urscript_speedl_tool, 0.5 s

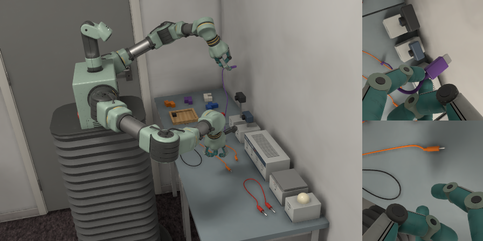R 87 895 1418, 7 88 47, -14 47 -87, 30, tips 0 28 102, 18 10 147, -18 10 147. L 180 640 1756, 43 88 17, 83 -47 32, 14, tips 0 -28 100, 9 -1 144, -8 0 144. Base. Camera 1033, -3 46 89, 100 7 0

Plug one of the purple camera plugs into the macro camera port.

speedl(in_tool([0.000, 0.000, 0.000, 0.00, 0.00, 0.00]), a=5) # right
rq_move(201) # right
set_thumb([0.000, 0.000, 0.000]) # right
set_index([0.000, 0.000, 0.000]) # right
set_middle([0.000, 0.000, 0.000]) # right
speedl(in_tool([0.000, 0.000, 0.000, 0.00, 0.00, 0.00]), a=5) # left
rq_move(254) # left
set_thumb([0.000, 0.000, 0.000]) # left
set_index([0.000, 0.000, 0.000]) # left
set_middle([0.000, 0.000, 0.000]) # left
set_base([0.000, 0.000, 0.000])
